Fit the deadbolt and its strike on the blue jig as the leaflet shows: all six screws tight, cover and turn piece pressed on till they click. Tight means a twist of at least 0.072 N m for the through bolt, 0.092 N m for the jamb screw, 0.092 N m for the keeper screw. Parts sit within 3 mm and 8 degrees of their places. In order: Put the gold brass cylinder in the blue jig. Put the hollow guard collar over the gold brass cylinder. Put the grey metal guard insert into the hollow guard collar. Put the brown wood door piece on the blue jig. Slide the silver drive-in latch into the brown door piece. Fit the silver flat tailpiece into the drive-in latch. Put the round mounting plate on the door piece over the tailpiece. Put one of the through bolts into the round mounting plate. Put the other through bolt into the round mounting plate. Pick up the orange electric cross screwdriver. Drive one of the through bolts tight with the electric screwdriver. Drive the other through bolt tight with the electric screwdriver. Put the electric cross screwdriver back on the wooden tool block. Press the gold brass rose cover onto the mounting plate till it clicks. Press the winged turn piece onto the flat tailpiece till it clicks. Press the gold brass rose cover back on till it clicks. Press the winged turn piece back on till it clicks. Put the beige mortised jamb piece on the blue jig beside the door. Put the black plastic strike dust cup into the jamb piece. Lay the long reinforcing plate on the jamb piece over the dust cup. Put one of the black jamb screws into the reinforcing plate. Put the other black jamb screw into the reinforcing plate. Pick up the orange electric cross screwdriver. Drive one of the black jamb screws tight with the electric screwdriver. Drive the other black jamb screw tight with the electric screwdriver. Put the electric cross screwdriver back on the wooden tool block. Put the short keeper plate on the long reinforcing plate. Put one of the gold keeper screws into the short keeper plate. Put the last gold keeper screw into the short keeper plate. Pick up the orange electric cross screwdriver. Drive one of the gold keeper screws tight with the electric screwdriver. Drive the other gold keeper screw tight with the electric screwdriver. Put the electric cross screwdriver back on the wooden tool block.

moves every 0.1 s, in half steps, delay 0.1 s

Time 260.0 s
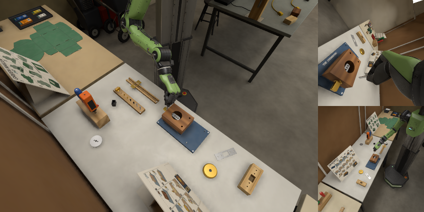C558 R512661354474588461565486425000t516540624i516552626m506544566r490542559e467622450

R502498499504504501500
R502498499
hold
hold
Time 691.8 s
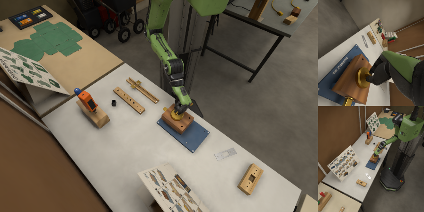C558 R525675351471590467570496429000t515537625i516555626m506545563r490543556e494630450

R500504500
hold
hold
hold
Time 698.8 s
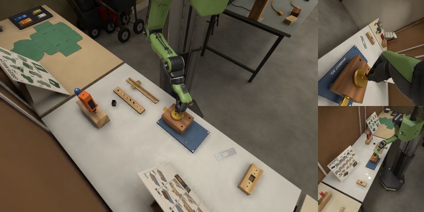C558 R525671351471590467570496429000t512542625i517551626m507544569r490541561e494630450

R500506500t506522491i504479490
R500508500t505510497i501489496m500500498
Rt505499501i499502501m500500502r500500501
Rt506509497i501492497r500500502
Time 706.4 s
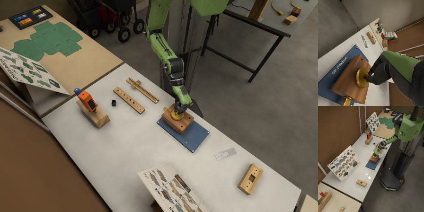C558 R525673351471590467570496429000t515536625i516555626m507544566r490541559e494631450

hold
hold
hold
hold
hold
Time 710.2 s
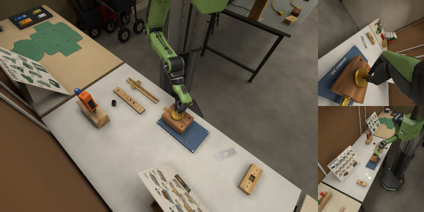C558 R525672351471590467570496429000t515537625i516555626m507544566r490541559e494628450

R500504500
R502504499
hold
R501504502
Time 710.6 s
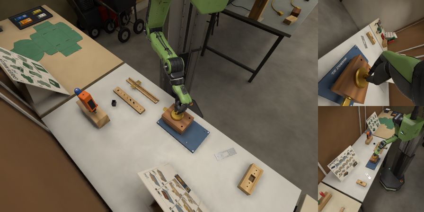C558 R525673351471590467570496429000t515537625i516555626m507544566r490541559e494628450

R501504502
R500504500
R499504498
R500502500498498501500
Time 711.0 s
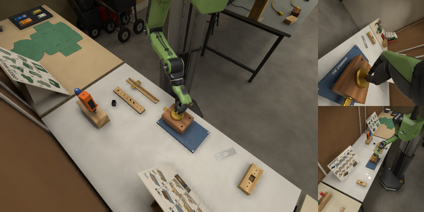C558 R525674351471590467570496429000t515537625i516555626m507544566r490541559e494628450

hold
R500500500500500500500
hold
hold
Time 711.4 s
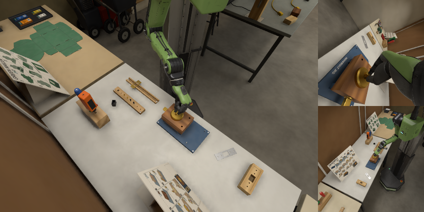C558 R525674351471590467570496429000t515537625i516555626m507544566r490541559e494628451

hold
hold
hold
hold
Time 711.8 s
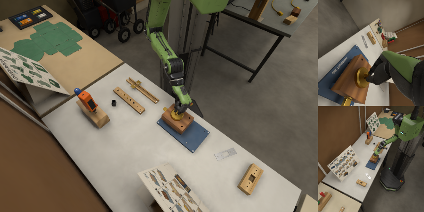C558 R525674351471590467570496429000t515537625i516555626m507544566r490541559e494628450

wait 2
Rt500511496i502490496
Rt502522491i504479491
Rt504533484i507469483r500501499
Rt505536481i507465480m500501498r500501498
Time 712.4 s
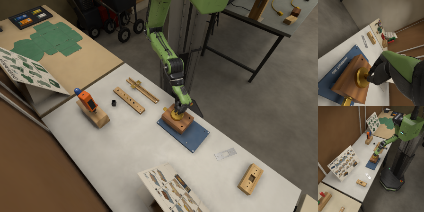C558 R525674351471590467570496429000t514538624i516555626m507544566r490541559e494628450

Rr500501498
Rm500501498r500501498
Ri507465479m500500498
R500502500
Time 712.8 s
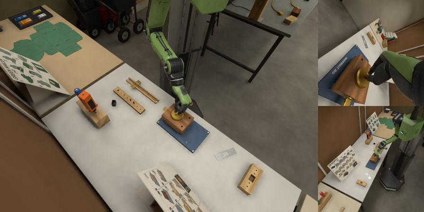C558 R525674351471590467570496429000t514539624i517555626m507545564r490543557e494628450

hold
R500502500
R500504500
hold
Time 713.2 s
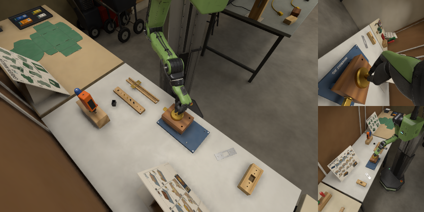C558 R525674351471590466570496429000t513539624i517554626m507545563r490543557e494628450

R500506500
hold
R498508501t508535482r500500499
R497508499
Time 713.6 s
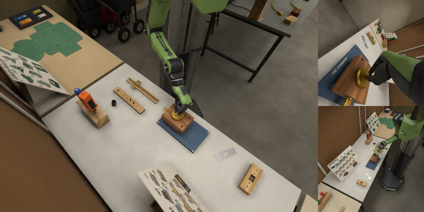C558 R525674351471590466570496429000t513539624i517554626m507545563r490543556e494628450

R497510499
hold
R498512501
hold
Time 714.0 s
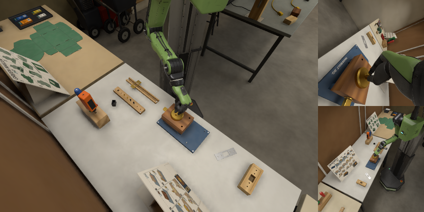C558 R525674351471590466570495429000t513539624i517554626m507545563r490543556e494628450

R497512499
hold
Rt509535482
hold
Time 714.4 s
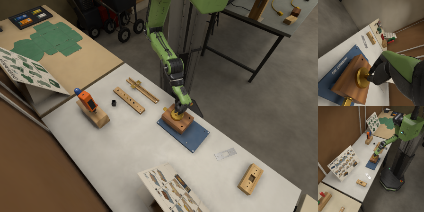C558 R525674351471589466570495429000t513539624i517554626m507545563r490543556e494628450

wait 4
Rt510535482i507466480
hold
hold
Rt509529487i505472486
Rt509523491i504478490
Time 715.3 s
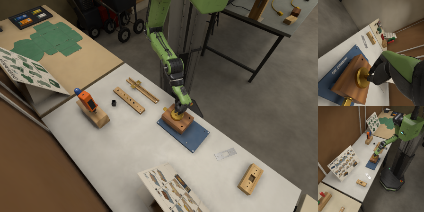C558 R525674351471589466570495429000t513539624i516554626m507545563r490543556e494628450

Rt508519493i503482492
Rt508517494i502485494
Rt507515495i501488495
Rt507514495i501490496
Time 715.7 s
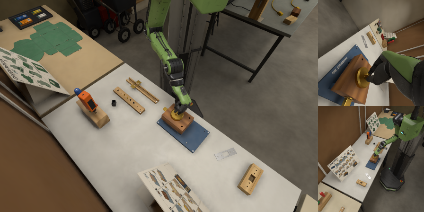C558 R525675351471590466570495429000t514537625i516554625m507545563r490543556e494628450

R497512499t506513496i501491497
Rt506512496i501492497
Rt505512497i501492498
Rt505511497i501492498
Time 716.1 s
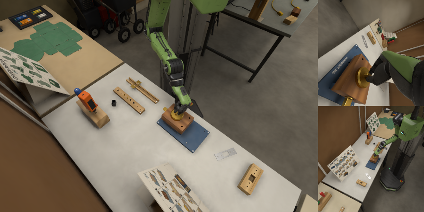C558 R525675351471590466570496429000t515536625i516554625m507545563r490543556e494628450

hold
Rt504510497i501492497
Rr500500501
Rm500500501
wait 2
R500506500i501493498
R500504500t504509498
Rm500500501r500499501
R500502500i501493498
